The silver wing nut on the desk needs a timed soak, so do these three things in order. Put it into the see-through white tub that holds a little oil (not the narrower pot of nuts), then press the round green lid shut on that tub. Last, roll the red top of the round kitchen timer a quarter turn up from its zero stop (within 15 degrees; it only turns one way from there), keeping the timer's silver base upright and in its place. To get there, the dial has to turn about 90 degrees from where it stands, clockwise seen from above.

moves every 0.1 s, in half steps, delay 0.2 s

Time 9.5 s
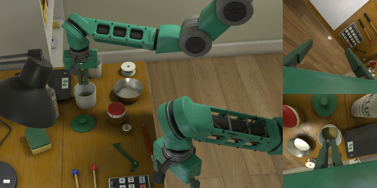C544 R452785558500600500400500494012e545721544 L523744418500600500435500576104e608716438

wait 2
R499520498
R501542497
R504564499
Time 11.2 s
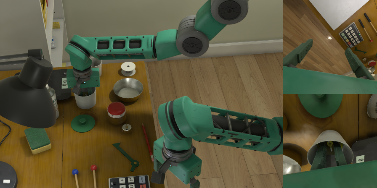C544 R452806558500600500400500494022e543721544 L523744418500600500435500576104e608716438

R500482500
R500460500
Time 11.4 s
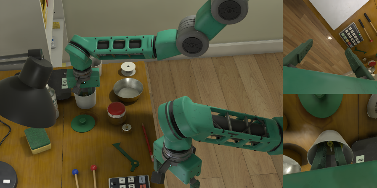C544 R452806558500600500400500494022e543721544 L523744418500600500435500576104e608716438

R498434501
R500420500
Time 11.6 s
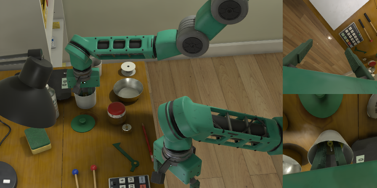C544 R452805557500600500400500494022e544721544 L523744418500600500435500576104e608716438

R499412496
R500418489499500498514
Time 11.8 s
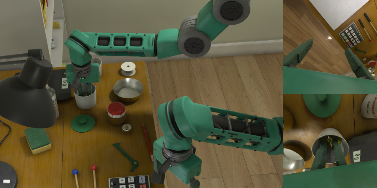C544 R452799558499600500400499494022e545722544 L523744418500600500435500576104e608716438

R500448470
R499484451
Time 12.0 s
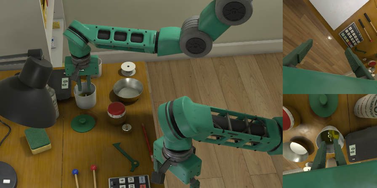C544 R452790557499600500400499494022e546721543 L523744418500600500435500576104e608716438

R500520430
R497538418
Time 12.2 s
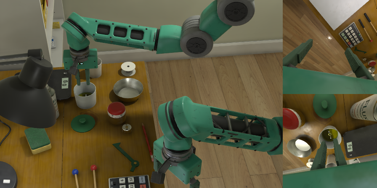C544 R452783555499600500400499494022e546721543 L523744418500600500435500576104e608716438

R497546418
R496542427
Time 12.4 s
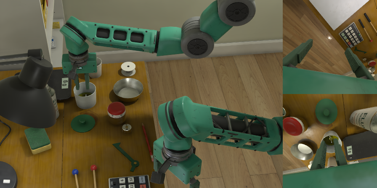C544 R452785548500600500400500494026e546721541 L523744418500600500435500576104e608716438

R499532445
R499520464
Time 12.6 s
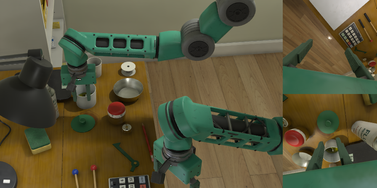C544 R451789539500600500400500494036e546721539 L523744418500600500435500576104e608716438

R499510481
hold
